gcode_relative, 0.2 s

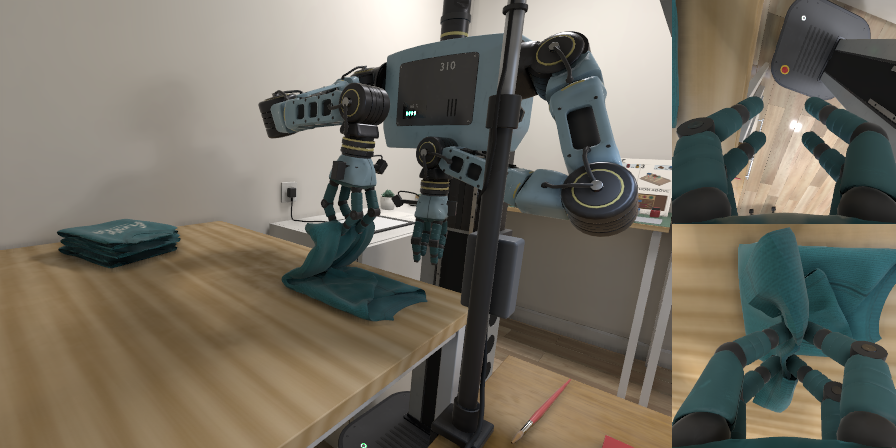R 373 -3 967, 1 -14 -99, -6 99 -14, 2, tips 19 2 128, 19 20 129, -19 8 131, -19 -9 130. L 167 55 887, 0 0 -100, -94 -34 0, 35, tips 19 26 131, 19 -26 131, -19 -25 131, -19 25 131. Base. Camera 863 480 1114, -68 -71 -21, -73 69 4

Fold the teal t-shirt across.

T1 G91 G1 X0.0 Y11.4 Z-9.8 A-1.3 B0.1 C0.0 S0.0
T2 G91 G1 X0.0 Y0.3 Z0.0 A0.0 B0.0 C0.0 S34.7
